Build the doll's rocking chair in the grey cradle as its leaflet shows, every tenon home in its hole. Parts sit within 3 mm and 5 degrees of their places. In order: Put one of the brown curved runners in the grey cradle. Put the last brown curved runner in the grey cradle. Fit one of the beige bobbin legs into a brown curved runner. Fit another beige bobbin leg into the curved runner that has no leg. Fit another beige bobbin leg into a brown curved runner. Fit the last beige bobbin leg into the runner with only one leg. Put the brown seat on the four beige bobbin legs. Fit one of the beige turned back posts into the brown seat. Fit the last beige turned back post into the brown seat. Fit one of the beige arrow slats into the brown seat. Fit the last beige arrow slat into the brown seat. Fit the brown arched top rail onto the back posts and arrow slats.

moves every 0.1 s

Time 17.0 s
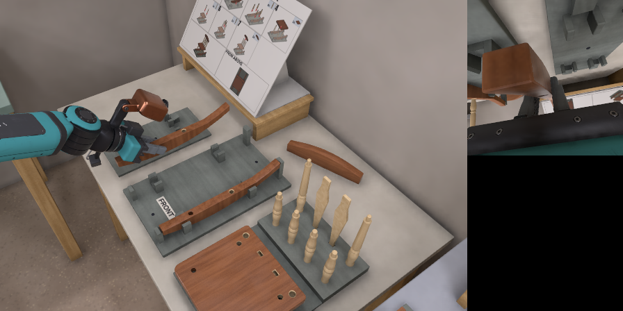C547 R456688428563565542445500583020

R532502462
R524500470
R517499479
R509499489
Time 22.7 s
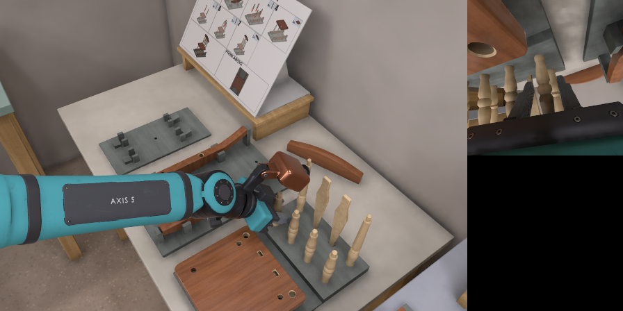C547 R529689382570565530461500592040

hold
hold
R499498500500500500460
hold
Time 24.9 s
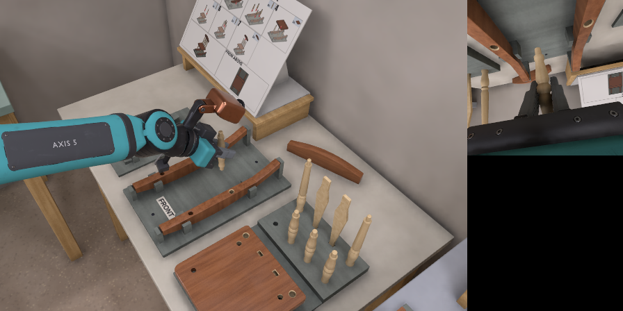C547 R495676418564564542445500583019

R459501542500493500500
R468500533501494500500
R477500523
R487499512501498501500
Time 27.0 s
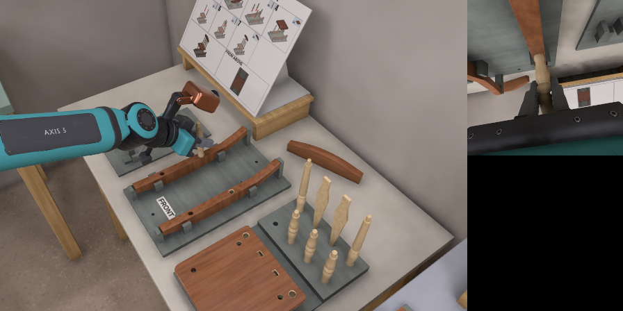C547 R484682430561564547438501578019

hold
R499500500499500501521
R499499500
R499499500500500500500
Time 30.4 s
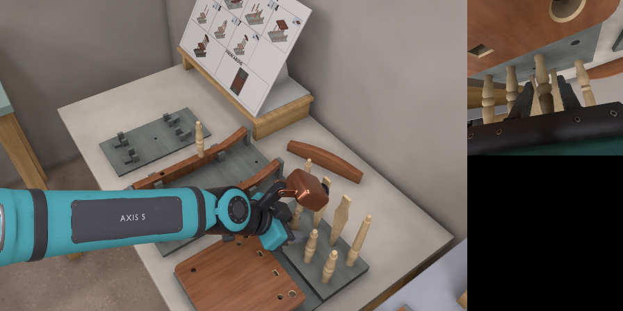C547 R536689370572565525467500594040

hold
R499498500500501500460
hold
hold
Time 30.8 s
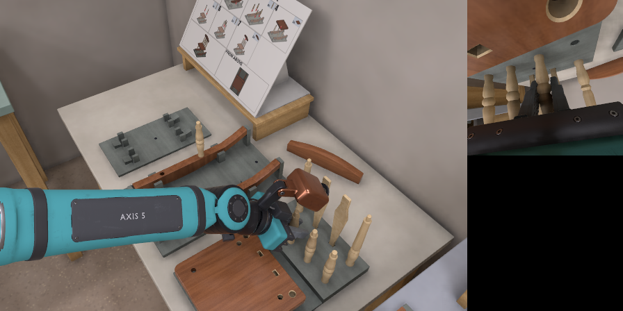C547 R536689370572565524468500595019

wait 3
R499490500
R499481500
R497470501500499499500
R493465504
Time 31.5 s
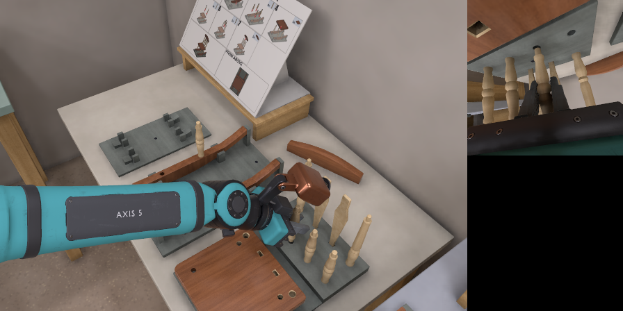C547 R536684370572565525468500595019

R483470514500497500500
R472478525500496500500
R463489533500495500500
R458497537500494500500
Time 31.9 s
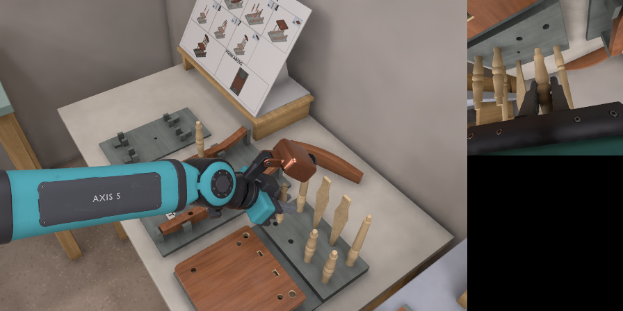C547 R528675378571564528463501593019

R456501539501493500500
R455501539501493500500
R458501537501494501500
R462501532500494501500
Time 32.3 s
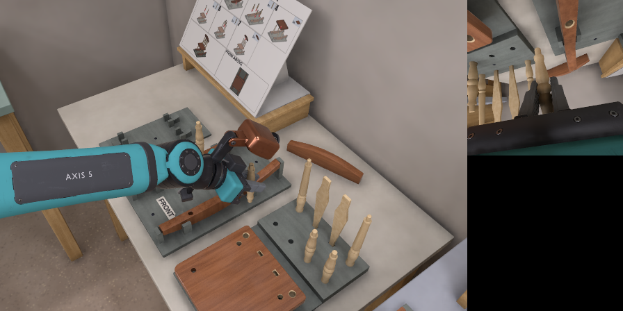C547 R512676393569564534456500590019

R471501525
R479500518500497500500
R488499509
hold
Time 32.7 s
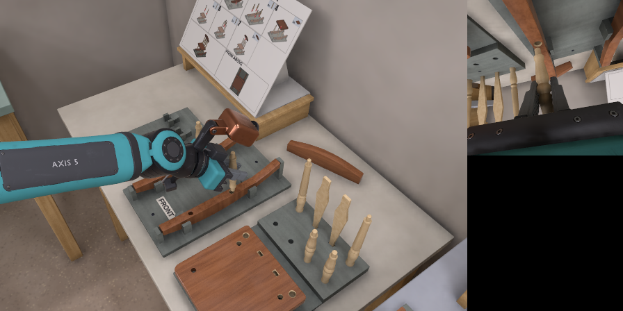C547 R504677400567565536452500588019

hold
hold
R499499500
R499500500500499500500
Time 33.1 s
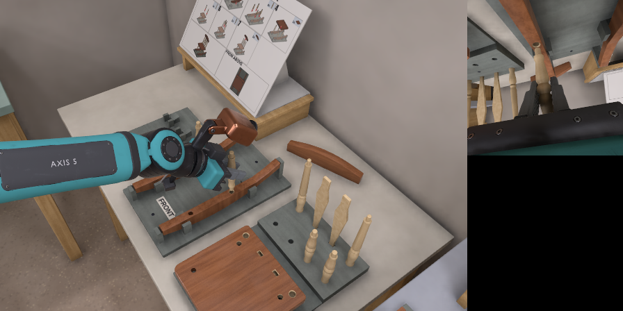C547 R503677400567565537452500588019

R499502500
R499504499
R498504499
R498504499
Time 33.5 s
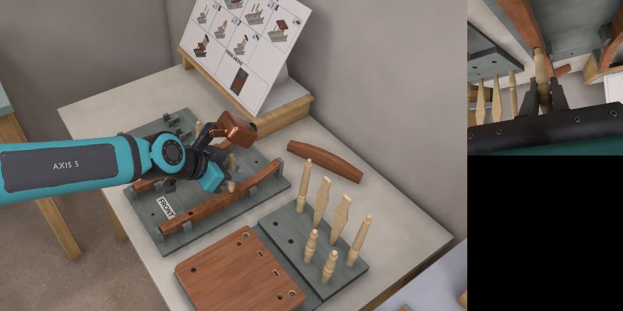C547 R503679400567565537451500587019

R499503500
R499504500
R499504500
R499503500
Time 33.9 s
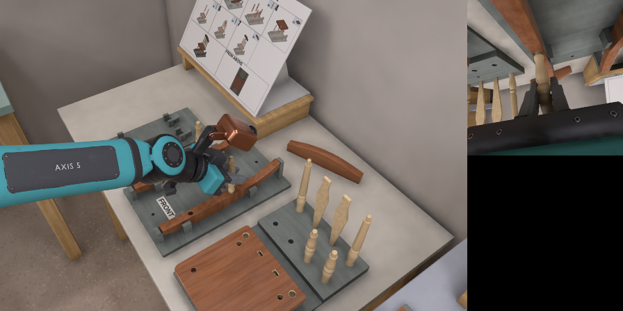C547 R503681400567565537451500587019

R499503499
R499504499
R499503499
R499502500
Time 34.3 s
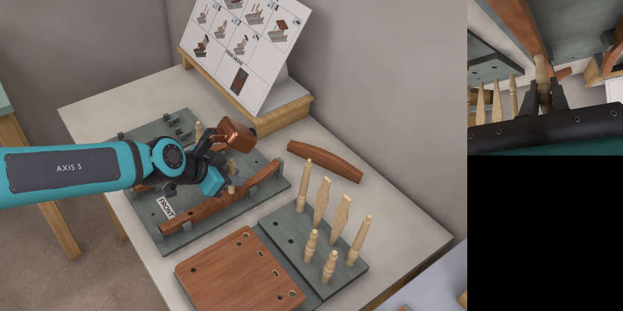C547 R503682400567564537451500587019

hold
hold
R499500500500499500521
R499499500
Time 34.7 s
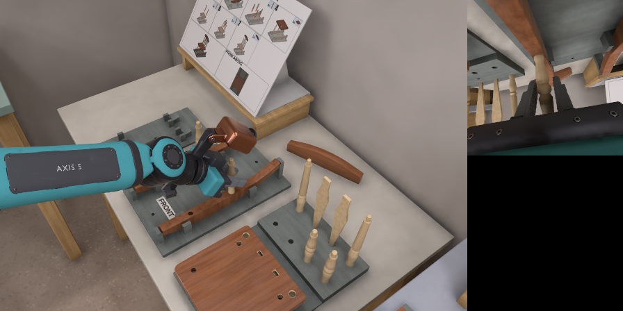C547 R503683400567565537451500587038

hold
hold
hold
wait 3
R490497494
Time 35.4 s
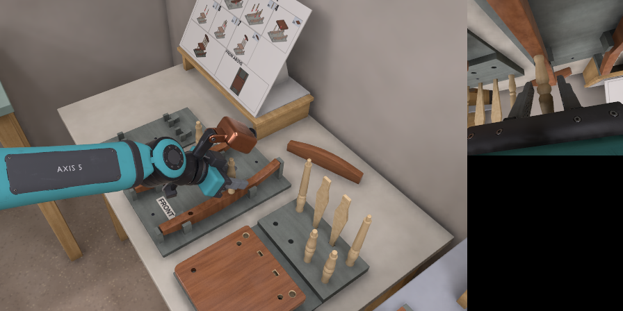C547 R503682400566565538451500587040

R480496488
R470495477500501500500
R472496469500502500500
R494500462500504500500
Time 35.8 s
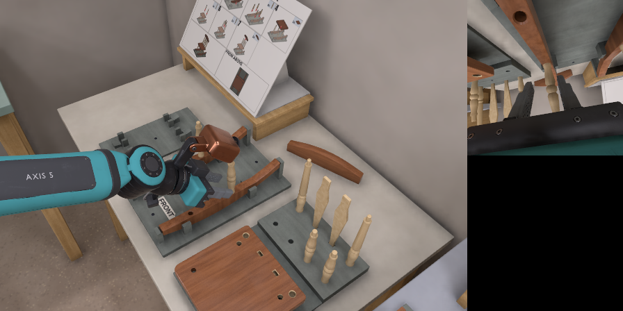C547 R494681392567564537452500588040

R520502458500506500500
R539505457500508500500
R544505456500508500500
R544504457500508500500
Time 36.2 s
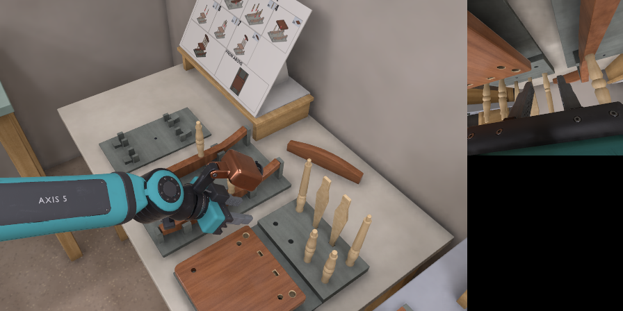C547 R508684376570564531460500592040

R544503456500508499500
R544503457500508499500
R544503458500507499500
R544503466500506500500
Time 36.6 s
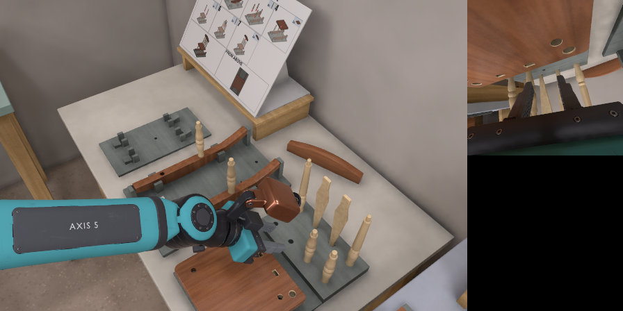C547 R524686360573564524469499595040

R544505477500505500500
R542505492
R537505502
R530504506
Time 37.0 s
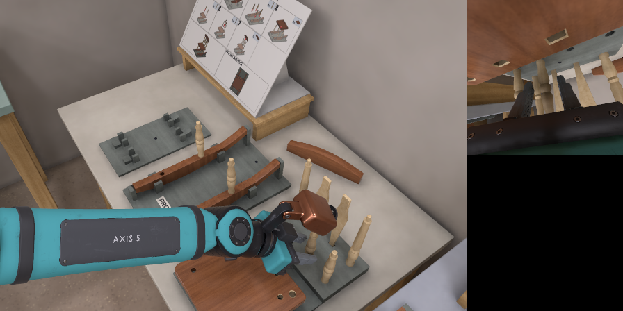C547 R539688357573564522472499596040

R522502506
R512500503500501499500
R505498501
hold
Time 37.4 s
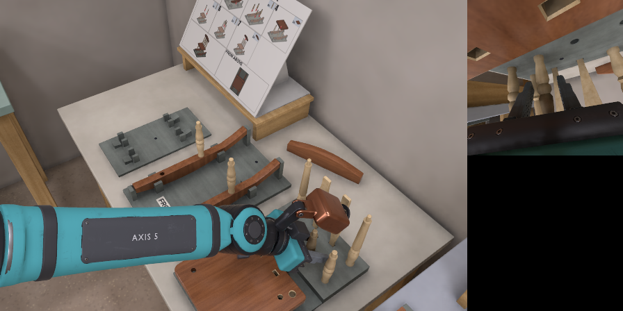C547 R544689358574564521473500596040

R499498500
hold
R499498500500500500460
R499498500
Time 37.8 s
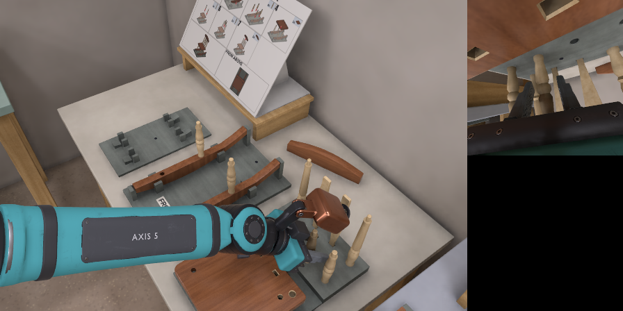C547 R544689358574564521473500596028

hold
hold
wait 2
R499489499
R498479500
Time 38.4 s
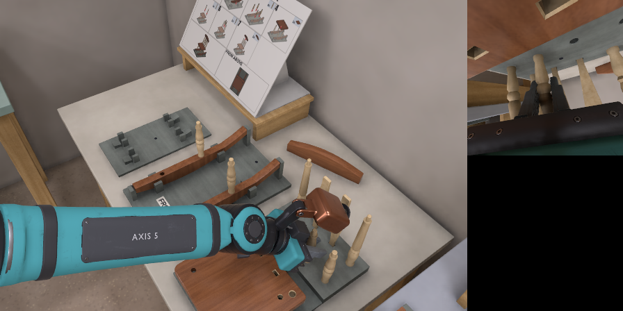C547 R544689358574564521473500596019

R494466501500499500500
R487461504500498500500
R471467510500496500500
R455480517500495500500
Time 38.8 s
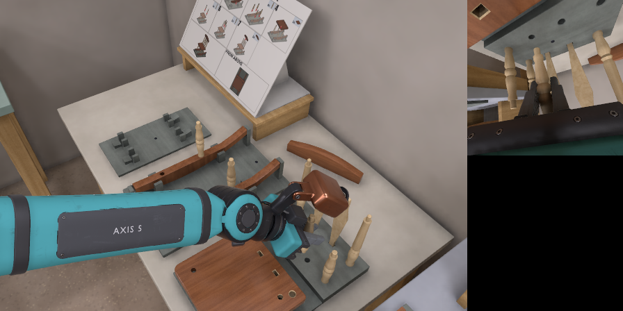C547 R540677360573564523471500596019

R443491522500493499500
R438496524500492500500
R437499523500492500500
R437499524500492501500
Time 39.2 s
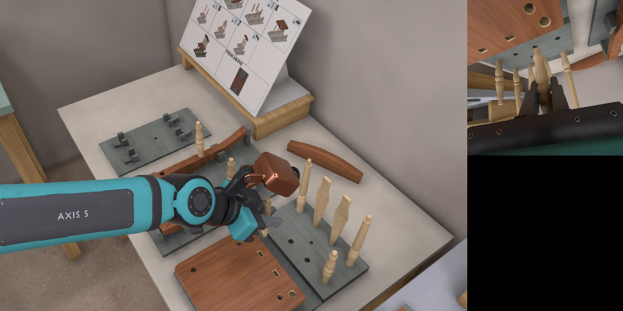C547 R518675369571564529462500593019

R438500526500492500500
R439500529500492501500
R441501533500492501500
R444501537500492501500
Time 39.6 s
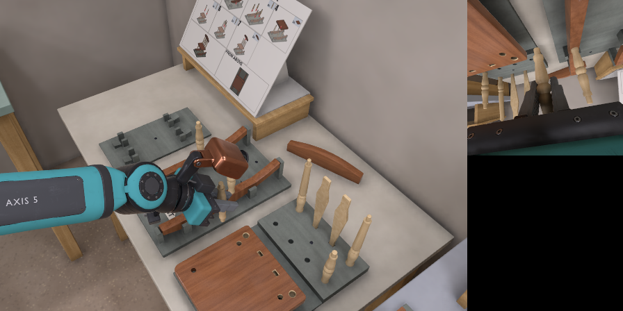C547 R496675379568564536453500588019

R447501542500492500500
R450501546500491500500
R452502548500491500500
R454502549501492500500
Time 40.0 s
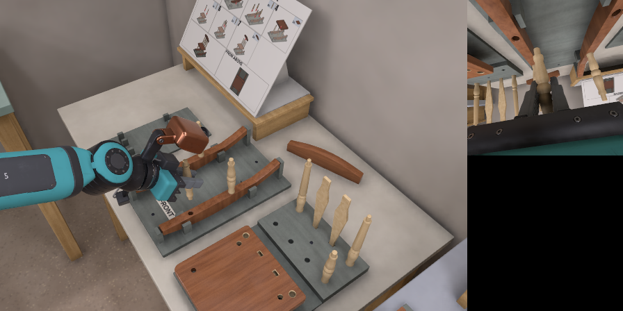C547 R478675396564564542444501583019

R457502548501492501500
R461502545501493501500
R469502536500494500500
R477501526500496500500
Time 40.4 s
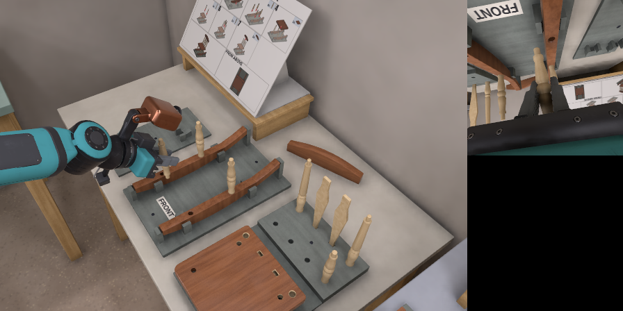C547 R463677412560564548437500578019

R488499513
R494498505
hold
hold
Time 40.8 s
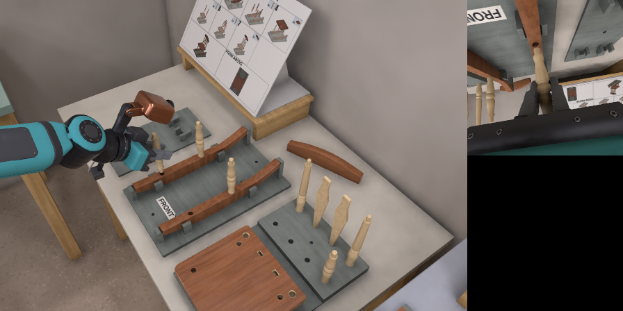C547 R460677416559564549436500577019

hold
R500500499501500500500
R501501499
R501503499501500500500
R500504499
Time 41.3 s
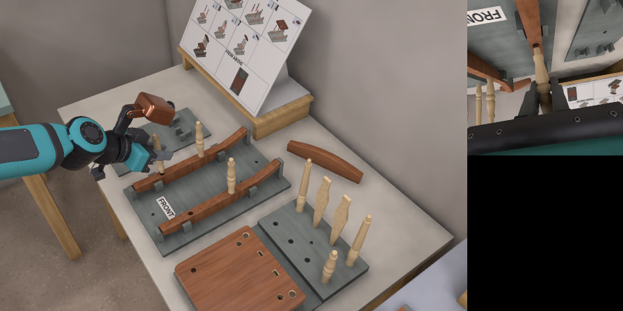C547 R461678416559564550436499577019

R499504499501501500500
R499504499
R499505499
R499505499
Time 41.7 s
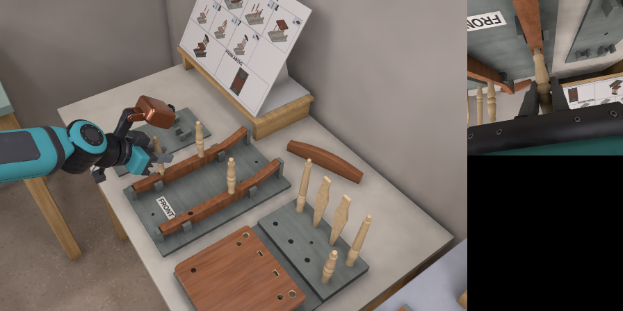C547 R461680415559563550436499577019

R500505500
R500504500
R499504499
R499503499
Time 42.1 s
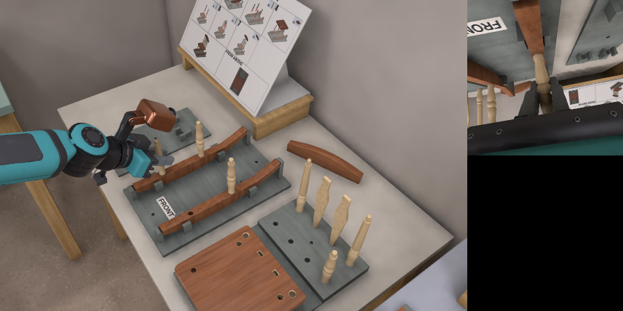C547 R461682415559563550436499577019

R499502499
hold
hold
hold
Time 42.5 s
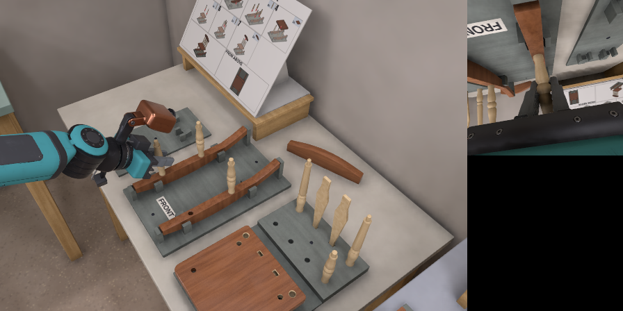C547 R461682415559563550436499577019

R499500500500500501521
R499499500
hold
hold
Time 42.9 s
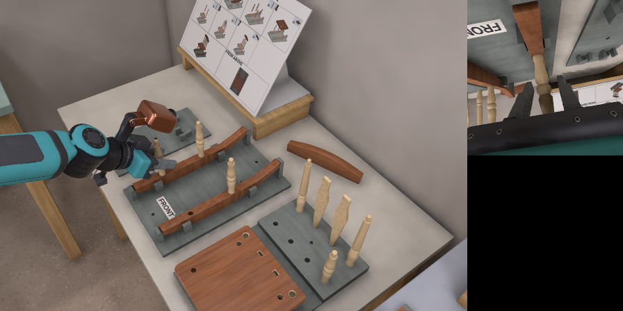C547 R461682415559564550436498577040

hold
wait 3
R491497492
R482496483
R477495470
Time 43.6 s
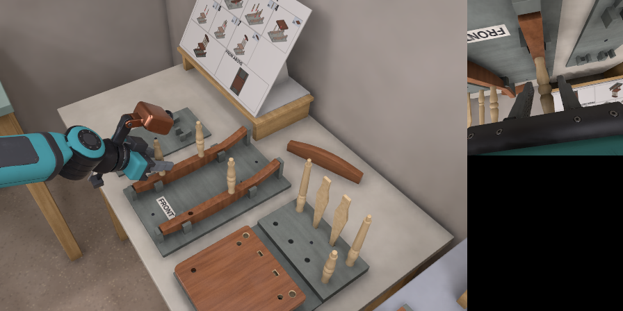C547 R458682413559564550436498577040

R481496462500502500500
R505499459499505500500
R530501460499507500500
R548503462499508500500
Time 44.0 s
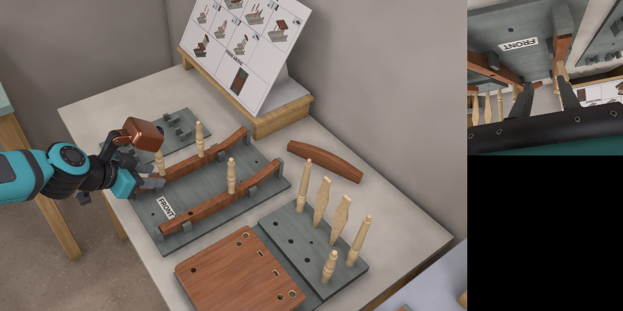C547 R458681399561564547440499580040

R553502462500508500500
R553501462500508500500
R554501462500508499500
R553502462499508499500
